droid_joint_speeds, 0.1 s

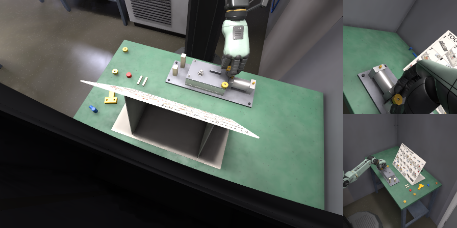R joints -24 -5 98 -2 -54 4, 507 207 898, 3 1 -100, 93 37 3, 27, tips 19 33 148, 31 79 150, 8 79 150, -13 48 79. Torso joints 841. Base. Camera 978 136 1405, -37 -14 -92, -33 94 -1

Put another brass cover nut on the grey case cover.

[0.02, -0.03, 0.20, 0.02, -0.18, -0.03, 0.73, 0.000, 0.000, 0.000, 0.000, 0.000, 0.000, 0.000, 0.000, 0.000, 0.000, 0.000, 0.000, 0.000, 0.000, 0.000, 0.00]
